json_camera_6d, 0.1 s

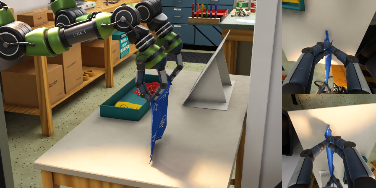R 30 6 1156, 2 94 33, -95 -9 30, 0, tips 0 -7 146, 12 4 147, -12 4 147. L 93 -58 1340, 1 94 33, 95 10 -30, 0, tips 0 8 146, 12 -4 146, -12 -4 147. Base. Camera 621, -1 -94 -34
{"right": {"position": [0.030, 0.006, 1.156], "rotation": [-0.310, 0.322, -0.895, -0.951, -0.088, 0.297], "gripper": 0.000, "thumb": [0.000, -0.007, 0.146], "index": [0.012, 0.004, 0.147], "middle": [-0.012, 0.004, 0.147]}, "left": {"position": [0.093, -0.058, 1.340], "rotation": [0.311, -0.321, 0.895, 0.950, 0.096, -0.296], "gripper": 0.000, "thumb": [0.000, 0.008, 0.146], "index": [0.012, -0.004, 0.146], "middle": [-0.012, -0.004, 0.147]}, "base": [0.000, 0.000, 0.000]}

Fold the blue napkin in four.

{"right": {"position": [0.050, -0.011, 1.137], "rotation": [-0.326, 0.321, -0.889, -0.945, -0.095, 0.312], "gripper": 0.000, "thumb": [0.000, 0.002, 0.142], "index": [0.012, -0.003, 0.144], "middle": [-0.012, -0.003, 0.144]}, "left": {"position": [0.114, -0.075, 1.321], "rotation": [0.320, -0.320, 0.892, 0.947, 0.099, -0.305], "gripper": 0.000, "thumb": [0.000, -0.001, 0.142], "index": [0.012, 0.002, 0.144], "middle": [-0.012, 0.004, 0.144]}, "base": [0.000, 0.000, 0.000]}
